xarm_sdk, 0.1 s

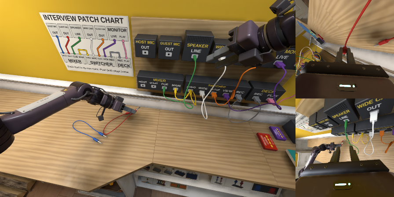R 488 -225 463, 57 42 -71, -2 -86 -52, 30. L 592 60 119, 5 -80 -60, 73 44 -52, 12. Base. Head -2 44. Camera 138 -4 654, 72 -3 -70, -4 -100 0
right.set_servo_cartesian([487.9, -224.9, 463.3, -144.0, -28.6, -20.3])
right.set_gripper_position(228)
left.set_servo_cartesian([591.8, 59.6, 119.4, -139.3, 37.2, 148.4])
left.set_gripper_position(93)
base.move(0.0, 0.0, 0.0)
head.move(-2.4, 44.0)

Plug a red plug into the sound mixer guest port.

right.set_servo_cartesian([487.6, -224.6, 463.4, -144.0, -28.7, -20.3])
left.set_servo_cartesian([586.3, 52.1, 131.1, -131.3, 35.2, 156.7])
left.set_gripper_position(0)
base.move(0.0, 0.1, 0.0)
